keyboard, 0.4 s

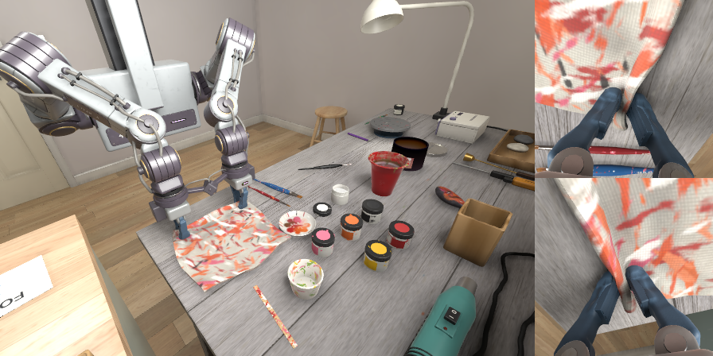R -222 402 438, 0 100 0, 60 0 -80, 5. L -95 402 540, 0 100 1, -60 0 80, 5. Base. Camera 419, -3 52 85, 100 6 0

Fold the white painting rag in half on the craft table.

R> a16 r12 w22 z2 L> a16 r11 w22
